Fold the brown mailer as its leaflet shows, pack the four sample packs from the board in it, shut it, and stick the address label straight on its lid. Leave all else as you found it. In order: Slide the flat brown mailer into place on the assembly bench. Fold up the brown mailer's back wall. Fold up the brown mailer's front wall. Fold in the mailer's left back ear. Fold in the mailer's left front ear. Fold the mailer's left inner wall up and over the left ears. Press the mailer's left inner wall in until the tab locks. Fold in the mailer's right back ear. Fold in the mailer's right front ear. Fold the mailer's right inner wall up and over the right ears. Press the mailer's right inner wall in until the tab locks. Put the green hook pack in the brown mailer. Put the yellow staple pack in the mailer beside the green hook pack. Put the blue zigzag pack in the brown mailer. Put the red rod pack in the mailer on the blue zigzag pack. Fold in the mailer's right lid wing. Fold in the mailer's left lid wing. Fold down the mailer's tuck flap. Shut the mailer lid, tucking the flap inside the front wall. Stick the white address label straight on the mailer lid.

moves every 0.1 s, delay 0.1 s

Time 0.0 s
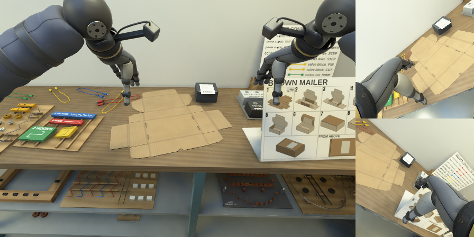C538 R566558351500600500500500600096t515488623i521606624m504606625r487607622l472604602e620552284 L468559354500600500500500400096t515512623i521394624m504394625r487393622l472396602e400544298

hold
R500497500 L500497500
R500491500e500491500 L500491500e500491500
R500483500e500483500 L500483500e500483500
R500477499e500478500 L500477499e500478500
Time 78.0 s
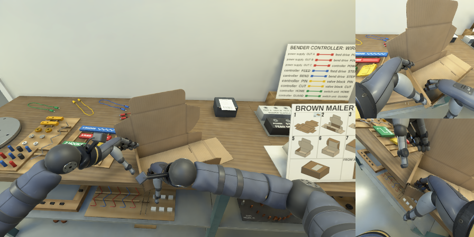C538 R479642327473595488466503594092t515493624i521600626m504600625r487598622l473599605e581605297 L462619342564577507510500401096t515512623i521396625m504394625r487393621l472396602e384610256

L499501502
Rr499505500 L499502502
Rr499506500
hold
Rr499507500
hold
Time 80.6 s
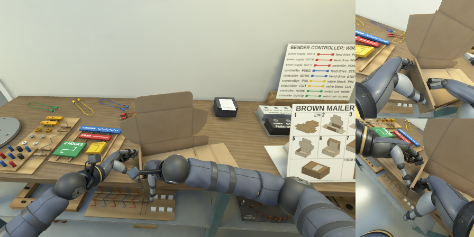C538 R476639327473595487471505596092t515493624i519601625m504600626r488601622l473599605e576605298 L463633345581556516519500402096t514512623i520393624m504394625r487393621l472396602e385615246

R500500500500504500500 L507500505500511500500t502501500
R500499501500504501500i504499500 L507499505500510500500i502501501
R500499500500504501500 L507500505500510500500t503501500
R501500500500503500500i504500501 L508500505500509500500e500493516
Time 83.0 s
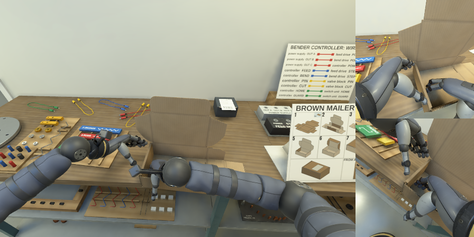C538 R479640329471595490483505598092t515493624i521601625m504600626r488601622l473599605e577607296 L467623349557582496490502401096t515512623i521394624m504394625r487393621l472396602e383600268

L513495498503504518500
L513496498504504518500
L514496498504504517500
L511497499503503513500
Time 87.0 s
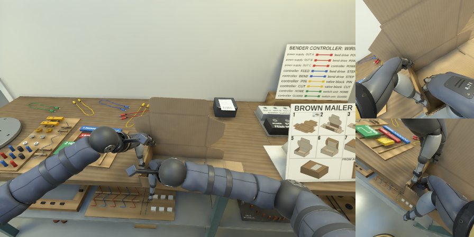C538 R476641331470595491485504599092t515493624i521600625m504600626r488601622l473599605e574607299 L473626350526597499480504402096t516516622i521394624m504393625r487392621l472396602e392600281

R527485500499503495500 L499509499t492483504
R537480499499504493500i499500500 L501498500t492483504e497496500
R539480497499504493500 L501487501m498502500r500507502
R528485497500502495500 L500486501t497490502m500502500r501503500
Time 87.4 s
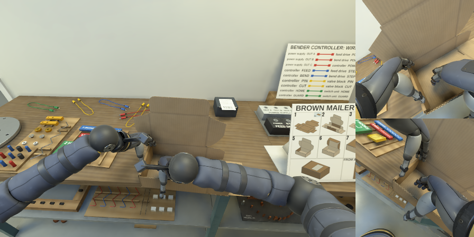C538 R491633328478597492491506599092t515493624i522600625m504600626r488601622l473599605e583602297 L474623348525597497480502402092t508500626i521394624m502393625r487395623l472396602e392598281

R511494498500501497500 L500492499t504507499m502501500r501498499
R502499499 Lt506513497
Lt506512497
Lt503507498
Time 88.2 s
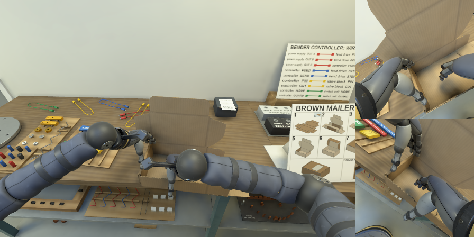C538 R494631328480598492492507599092t515493624i521600625m504600626r488601622l473599605e585601297 L474621349526597498480504402096t515512623i521394624m504393625r488394622l472396602e392598281

hold
hold
R500500500
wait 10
R509481498504502498500t500505500i500493500m500496500r500495500l500495502e504489505 L509501500500501503500t500492501i500510501m500505500r500505500l500504502
R520465498507504498500t500512500i500486500m500489500r500488500l500489504e511483505 L518502500499503506500m500512500r500511500l500509505
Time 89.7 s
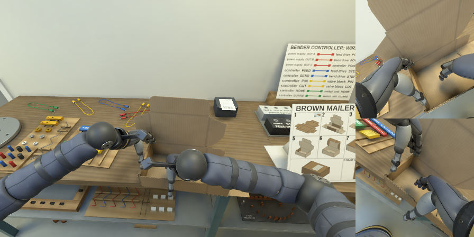C538 R495630328481598492492506600092t515494624i521600625m504600626r488601622l473599605e585599298 L474622349525597498480503402096t515512623i521395624m504394625r488394622l472396602e393598282

R535474502505503502500t500511500i500487500m500489500r500488500l500488503e533488491 L522502500498504507500t500493501i500508501m500512500r500511500l500509504
R549493506502501507500t500511500i500494500m500488500r500488500l499494501e555495472 L521503500498503507500i500505500m500505500r500504500
R555501507501499509500t500504500i500494500m500495500r500495500l499500499e564493460 L520507499499503507500m500504500r500504500
R555501507501498509500t500504500m500495500r500495500l499503498e562488454 L517512499499503506500i500502500
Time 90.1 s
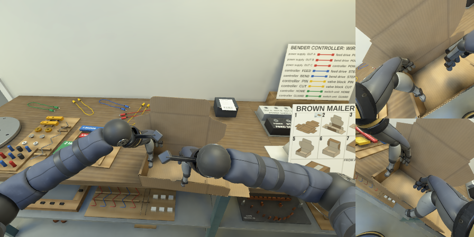C538 R515622329474597500495499600063t515508625i521585625m504585626r488585622l473582611e606595288 L483624348514599494474498403081t515503625i521407625m504405625r488405622l473406607e401598290

R553501507502499509500t500503500m500496500l499504498e556483450 L510517500t500499500i500503500m500503500
R552501507501499509500t500503500l499504498 L502522500500500501500t500484502i500509501m500505500
R552501507501499509500t501507499i500496500m500498499l499502498 L500523499t500497500i500501500m500501500
R553502508501499510500t500502500i500500501l499505498 L500523499t500489500i500504500m500503500
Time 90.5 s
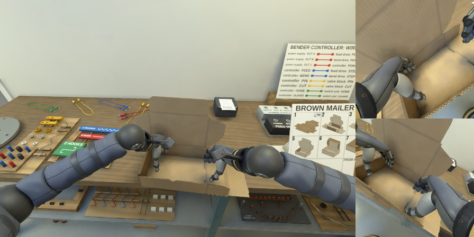C538 R535622332463593501494496600056t515511625i521582625m504582626r488583622l473583611e628586265 L486632348511599494473497404069t515496626i521413626m504410625r488407622l473406607e405601290

R554503509501499510500i500501500l499501499 L501523500t500505498i500494499m500497500
R551503512501499510500t500498500m500501500l500500499 L501523500i500496500
R536509524499501513500 L500522500
R521516537497503516500 L499520500t500502500
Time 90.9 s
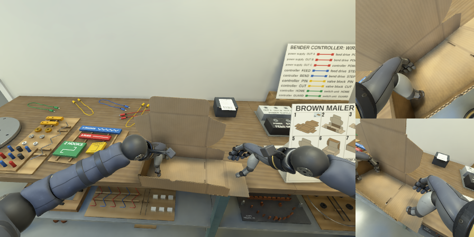C538 R557623338449586502493494600055t515512624i521582625m504582625r488582622l473584609e635576252 L486642348511599494473497404075t515498624i521408625m504408625r488407622l473406607e405605287

R509522545496503517500 L499513500
R499524545496503516500
R479521533497503511500e481525528 Lm500498502
R463516519498502505500e482517526 Lm500497503r500499500
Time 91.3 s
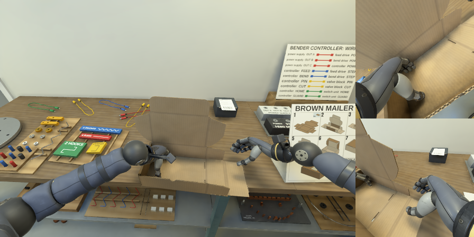C538 R557633357428570500499499600055t515512624i521582625m504582625r488582622l473584609e628587263 L486643349511599497473500404075t515499624i521408625m504410623r488408622l473406607e405606287

R471508508 Lm500496503
R489503502499500500500
Lm499495503
R500501501 Lm499495503
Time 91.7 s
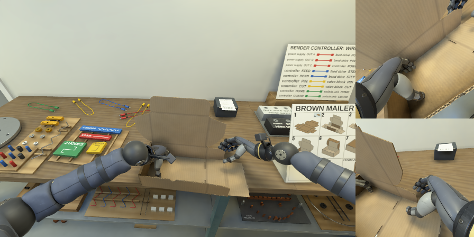C538 R550634359427569500500500600055t515512624i521582625m504582625r488582622l473584609e626590267 L487643349511599497473501404075t515499624i521408625m504410624r488407622l473406607e405606287

R499501499501500500500
R499501487503498498500 Lm500494503
R499502474505495495500 Lm500493503
R495502470507493492500
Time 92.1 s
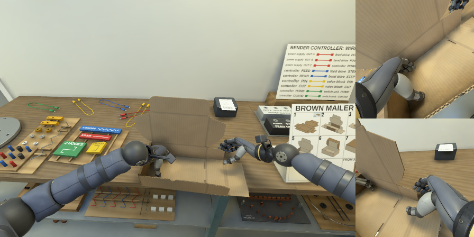C538 R550635354429570501497497600055t515512624i521582625m504582625r488582622l473584609e629588263 L487643349511599498473501404075t515499624i521408625m504410625r488407622l473406607e405606287

R489503472507492490500 Lm500492502
R484503478507492488500 Lm500492502
R480504484506492487500i499497500
R477504490506494486500 L499512500
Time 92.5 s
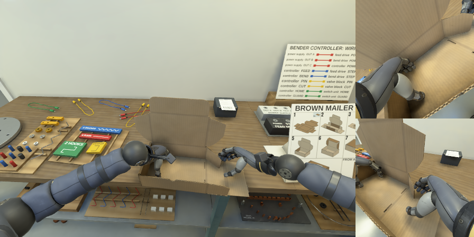C538 R545636343442581502484487598056t515512624i521584625m504582625r488582622l473584609e630588260 L487643349511599498473501404075t515499624i521408625m504409625r488407622l473406607e405606287

R474504495506496485500 Lm500491502
R473505500507499485500i501498500
R472505504507502486500
R473504508506506487500 Lm500490501
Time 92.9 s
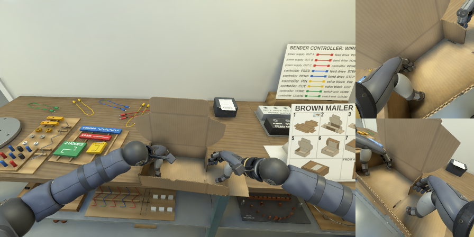C538 R533638341463593510478481596054t515512624i521580625m504582625r488582622l473584609e622597267 L487643349511599498473501404075t515499624i521408625m504409625r488407622l473406607e405606287

R475504512505510488500
R477505515505512490500i500501501e464523525 Lm500489501
R480505516504513491500
R488502512502508495500
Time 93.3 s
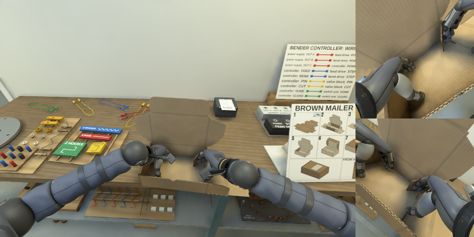C538 R524639345479596521489477597054t515512624i521581626m504582625r488582622l473584609e608608277 L487643349511599498473501404075t515499624i521408625m504409625r488407622l473406607e405606287

Ri500501500
R501502503500500499500 Lm499489502
Rm500501501
R500502503 Lm499489501
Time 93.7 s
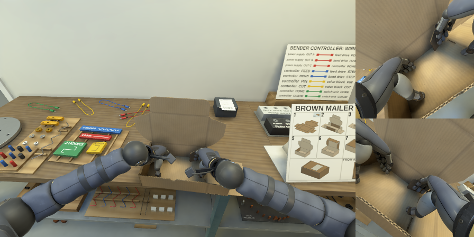C538 R523639347483596523493475597055t515512624i521582626m504581625r488582622l473584609e606608278 L487643349511599498473501404075t515499624i521408625m504408625r488407622l473406607e405606287

Lm500488501
hold
R500502503
R499503505m500501500
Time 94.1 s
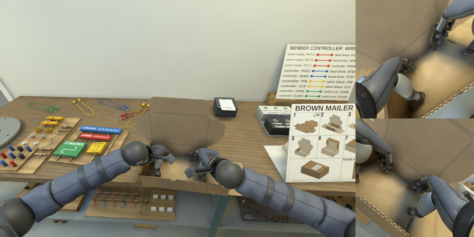C538 R523639347483596523493475597055t515512624i521582626m504581626r488582622l473584609e606608278 L487643349511599498473501404076t515499624i521408625m504408625r488407622l473406607e405606287

R499504505
R500503504
hold
Lm500488501
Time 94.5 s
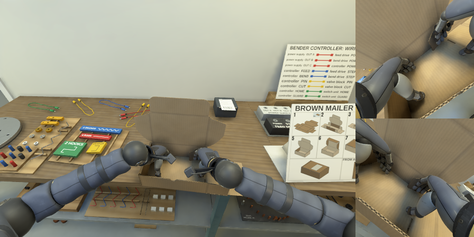C538 R522640348483596523493475597055t515512624i521582626m504581626r488582622l473584609e605609278 L487643349511599498473501404076t515499624i521408625m504408625r488407622l473406607e405606287

Rm500502500
R506500499499495499500
R513498495499489497500
R518498492499485496500 Lm500487501
R520498492498484496500
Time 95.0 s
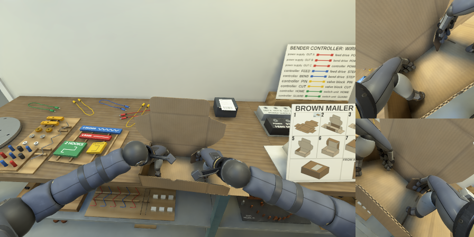C538 R527639345484597520478477595055t515512624i521582626m504583626r488582622l473584609e613603275 L487643349511599498473501404076t515499624i521408625m504408625r488407622l473406607e405606287

R528498493498487497500
R537499493499491498500m500499499
R538494486504493498500
R534488477509494498500m500499500
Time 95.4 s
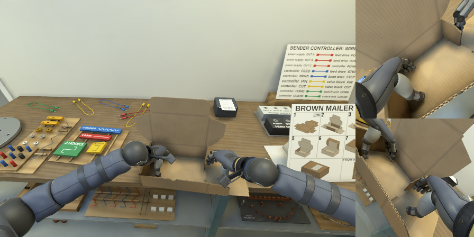C538 R542636339486597520462476589055t515512624i521582626m504582625r488582622l473584609e626592265 L487643349511599498473501404076t515499624i521408625m504408625r488407622l473406607e405606287

R521488467511494499500
R506493461510493501500
R486498470508494503500
R469501485507496504500e493519501
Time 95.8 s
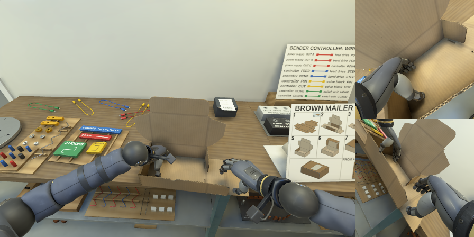C538 R542632323481592534454461580055t515512624i521582626m504582625r488582622l473584609e634585250 L486643349511599498473501404076t515499624i521408625m504407625r488407622l473406607e405606287

R472502497504498503500e490521509 Lm500487502
R488502502501500501500e495510505
hold
Lm499486501
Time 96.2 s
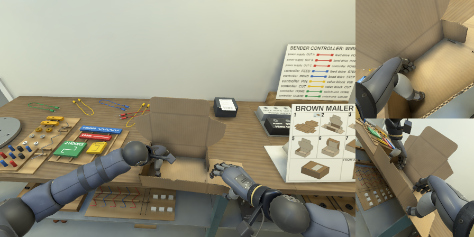C538 R537632323480591537454458578055t515512624i521582626m504582625r488582622l473584609e631590252 L487643349511599498473501404076t515499624i521408625m504408626r488407622l473406607e405606287

hold
R500501503
R500501507501500501500
R503500519504499503500
R502499530506497504500
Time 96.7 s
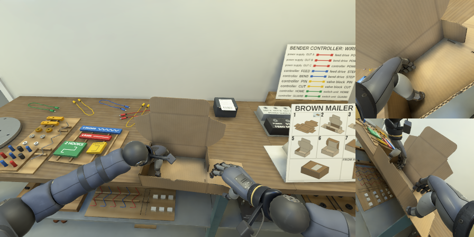C538 R537632324478590539455456577055t515512624i521582626m504582625r488582622l473584609e631591252 L487643349511599498473501404076t515499624i521408625m504408626r488407622l473406607e405606287

R495499534503494502500
R486500533500492500500
R478501528497490498500
R472501522494489496500 Lm501489501
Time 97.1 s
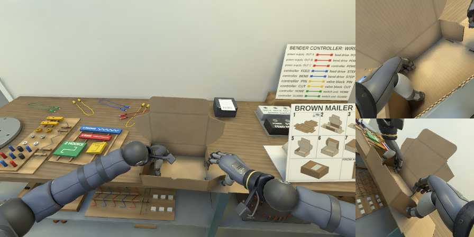C538 R532631338472588538446453570057t514510624i521582626m504582625r488582622l473584609e627591263 L487643349511599498473501404077t515499624i521408625m503405625r488407622l473406607e405606287

R468502517493492494500t501503501 Lm501490501
R467503510492495493500e477496540
R467504502489498493500e475497537 Lm500491501
R471504498487500494500t501503500e476498531
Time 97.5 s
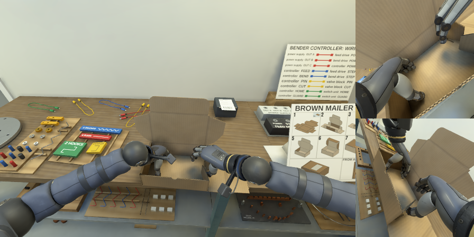C538 R518632342479595523436469570056t514511625i521582626m504582625r488582622l473584609e617589281 L487643349511599498473501404077t515499624i521408625m504405625r488407622l473406607e405606287

R479503495486500499500t501503500
R488502495487500503500 Lm500492501
R495501497492500502500t502501500
Rt502500499 Lm500492501
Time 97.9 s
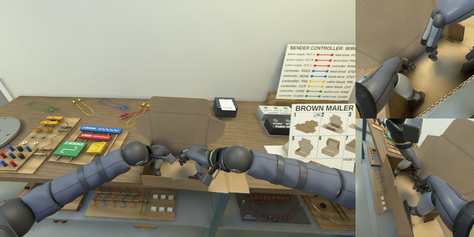C538 R512633338478597507436480574053t514514625i521582626m504582625r488582622l473584609e612588287 L487643349511599498473501404077t515499624i521408625m504406625r488407622l473406607e405606287

hold
Rt501499499 Lm500493501
Rt501498500
Rt501497500
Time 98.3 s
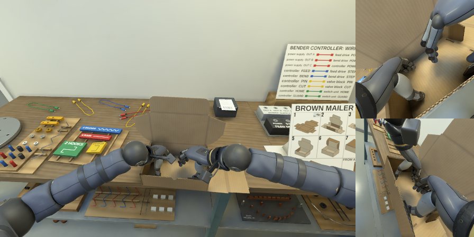C538 R512633338478597506436481574053t515514624i521582626m504582625r488582622l473584609e612588287 L487643349511599498473501404077t515499624i521408625m504406625r488407622l473406607e405606287

hold
R501501501t500497500 Lm500494502
hold
Rt500498501
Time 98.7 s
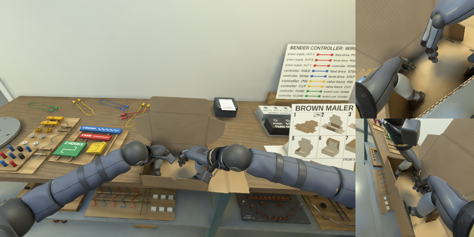C538 R512632338478597506436481574055t516512624i521582626m504582625r488582622l473584609e613588286 L487643349511599498473501404077t515499624i521408625m504406625r488407622l473406607e405606287

hold
Lm499495502
Re498509497
R499501502e496521492
Re493529489
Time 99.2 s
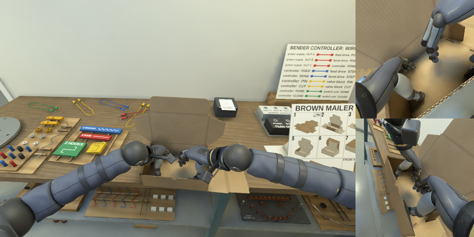C538 R512632338478597506436481574056t515511625i521582626m504582625r488582622l473584609e612592285 L487643349511599498473501404076t515499624i521408625m504407625r488407622l473406607e405606287

Re491531487
Re489531487 Lm500495502
Rt500500499e487531486
Re484532485
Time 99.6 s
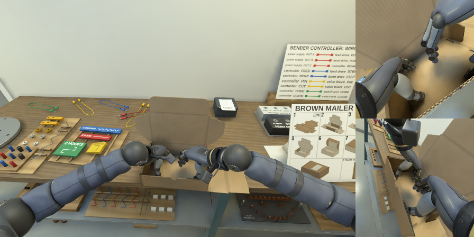C538 R512632338478597506436481574056t515511625i521582626m504582625r488582622l473584609e607606279 L487643349511599498473501404076t515499624i521408625m504407625r488407622l473406607e405606287

R500501502500500500500t500500499e481532485
Re478531485
Re475530485 Lm500496502
Rt500500501e472529484
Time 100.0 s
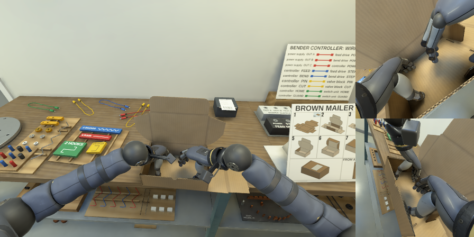C538 R512632338478597506436481574055t515512624i521582626m504582625r488582622l473584609e597620272 L487643349511599498473501404076t515499624i521408625m504407625r488407622l473406607e405606287

Re472525486
hold
R500502502e494505497
Rt501500500
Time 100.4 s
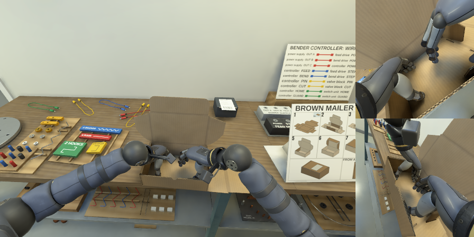C538 R512632338478597506436481574055t514512625i521582626m504582625r488582622l473584609e590627269 L487643349511599498473501404076t515499624i521408625m504407625r488407622l473406607e405606287

hold
hold
R508499506503499505500t501499500
R517496511506498510500
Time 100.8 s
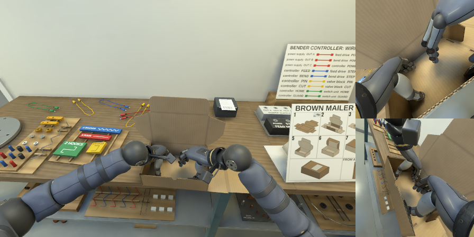C538 R512632338477597507436480574055t515512625i521582626m504582625r488582622l473584609e591627267 L487643349511599498473501404076t515499624i521408625m504407625r488407622l473406607e405606287

R527494511507497510500 Lm499496502
R533492507506498509500
R535492502504499506500 Lm500497502
R537493496502499503500
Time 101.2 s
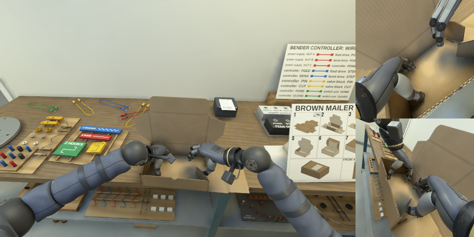C538 R526628341463592516438463569056t515512625i521582626m504582625r488582622l473584609e602624259 L487643349511599498473501404076t515499624i521408625m504407625r488407622l473406607e405606287

R539496489501496504500
R541500483501493507500e529487466
R542501481502492509500e523489462
R542502482503492510500e516492465 Lm499497501
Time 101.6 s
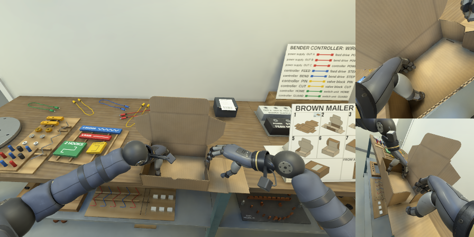C538 R542627335455588515436456563056t515512625i521582626m504582625r488582622l473584609e615618244 L487643349511599498473501404076t515499624i521408625m504407625r488407622l473406607e405606287

R542509488502492509500e506498473
R542518494501492508500
R541523499501492508500
R537524501501493507500 Lm500498502
